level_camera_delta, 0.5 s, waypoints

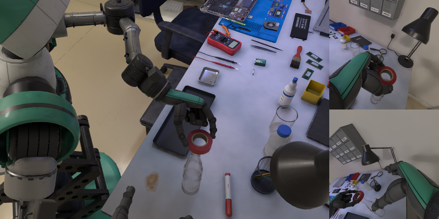R -13 515 189, 47 41 78, 86 -3 -50, 96, tips 15 -12 123, 21 106 124, 4 106 125, -13 107 122, -28 104 102. L 84 611 397, 25 65 -72, -95 -1 -33, 37, tips 15 -11 124, 15 -81 126, 6 -46 63, -10 -42 56, -22 -41 51. Camera 1636, 0 78 62, 100 0 0

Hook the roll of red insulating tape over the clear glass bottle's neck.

R500500500 L494527497501501501485t501482498i502519498m500500500r500500501l501501501
